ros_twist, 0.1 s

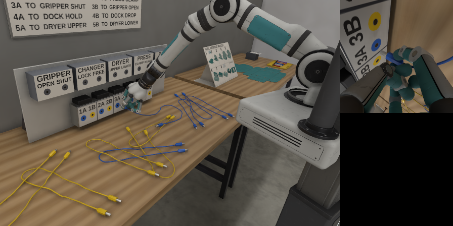R 731 325 73, 39 41 -83, -88 43 -20, 29, tips 0 29 99, 9 -8 145, 16 22 108, -9 7 145, 14 5 118. Base. Camera -252 791 593, 71 -54 -45, -57 -82 9

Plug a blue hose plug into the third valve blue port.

twist: {linear: {x: 0.002, y: -0.004, z: -0.007}, angular: {x: 0.00, y: 0.00, z: 0.00}}
gripper: {position: 0.025}
thumb: {thumb_x: 0.000, thumb_y: 0.000, thumb_z: 0.000}
index: {index_x: 0.000, index_y: 0.000, index_z: 0.000}
middle: {middle_x: 0.000, middle_y: 0.000, middle_z: 0.000}
ring: {ring_x: 0.000, ring_y: 0.000, ring_z: 0.000}
little: {little_x: 0.000, little_y: 0.000, little_z: 0.000}
cmd_vel: {linear: {x: 0.000, y: 0.000}, angular: {z: 0.00}}
